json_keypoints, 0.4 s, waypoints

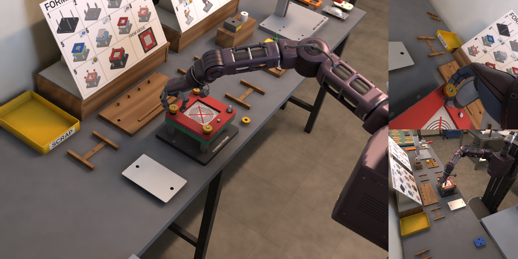R 661 -30 120, 0 0 -100, 92 38 0, 28, tips 13 16 104, 20 57 105, 5 56 106, -8 33 56, -18 32 50. Base. Camera 71 887 1080, 35 -63 -69, -81 -57 11
{"arm": {"points": [661.0, -29.3, 239.7, 638.6, -39.0, 119.8, 683.0, -20.6, 119.6], "thumb": [12.6, 15.8, 104.2], "index": [19.9, 57.3, 105.2], "middle": [5.2, 55.8, 105.8], "ring": [-7.9, 33.4, 55.5], "little": [-17.6, 32.5, 50.0]}, "base": [0.0, 0.0, 0.000]}

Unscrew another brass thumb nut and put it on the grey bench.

{"arm": {"points": [660.4, -29.7, 239.0, 648.1, -35.2, 119.1, 672.1, -25.2, 119.0], "thumb": [13.6, 34.4, 100.1], "index": [19.1, 47.5, 102.3], "middle": [5.2, 48.1, 101.5], "ring": [-7.9, 33.4, 53.0], "little": [-17.2, 32.5, 47.6]}, "base": [0.1, 0.0, 0.000]}
